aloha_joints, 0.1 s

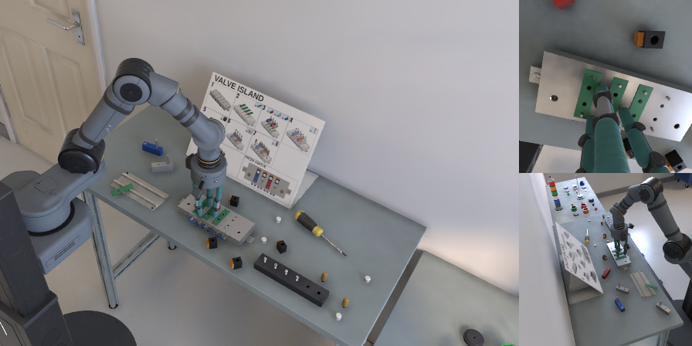R joints -1 58 27 112 -12 48 -129, 407 -279 907, 0 0 -100, 86 -50 0, 38. Torso joints 736. Base. Camera -436 -911 2087, 63 35 -69, 55 -83 7
[-0.021, 1.004, 0.470, 1.952, -0.215, 0.843, -2.250, 0.30, 0.736, 0.000, 0.000, 0.000]

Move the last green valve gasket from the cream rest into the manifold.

[-0.020, 0.998, 0.445, 1.952, -0.223, 0.871, -2.254, 0.30, 0.736, 0.000, 0.000, 0.000]
